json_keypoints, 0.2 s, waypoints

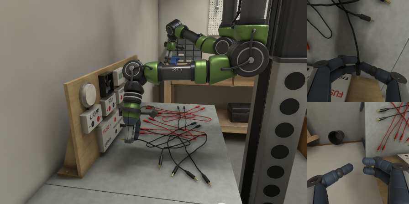R 382 -460 1055, 20 0 -98, 0 100 0, 19, tips 0 -19 129, 12 18 131, -12 18 131. L 419 269 891, 6 -10 -99, -6 99 -11, 4, tips 0 11 127, 12 -10 130, -12 -10 130. Base. Camera 225 874 1252, 18 -93 -33, -98 -18 -2
{"right": {"points": [358.0, -459.8, 1172.2, 382.2, -479.5, 1054.6, 382.2, -440.3, 1054.6], "thumb": [0.0, -18.6, 129.2], "index": [11.5, 17.7, 130.8], "middle": [-11.5, 17.7, 130.8]}, "left": {"points": [411.3, 281.1, 1009.8, 418.2, 280.5, 889.4, 419.5, 256.7, 892.0], "thumb": [0.0, 11.4, 126.8], "index": [11.5, -9.6, 129.5], "middle": [-11.5, -9.8, 130.4]}, "base": [0.0, 0.0, 0.000]}

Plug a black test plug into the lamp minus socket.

{"right": {"points": [357.7, -460.2, 1171.6, 382.9, -479.5, 1054.2, 383.2, -440.0, 1054.5], "thumb": [0.0, -18.8, 129.3], "index": [11.5, 18.0, 131.0], "middle": [-11.5, 18.0, 131.0]}, "left": {"points": [436.5, 330.4, 1067.5, 443.4, 313.3, 948.5, 442.4, 293.8, 952.9], "thumb": [0.0, 3.3, 122.3], "index": [11.5, -3.6, 126.5], "middle": [-11.5, -1.1, 126.5]}, "base": [-0.4, 0.0, 0.000]}
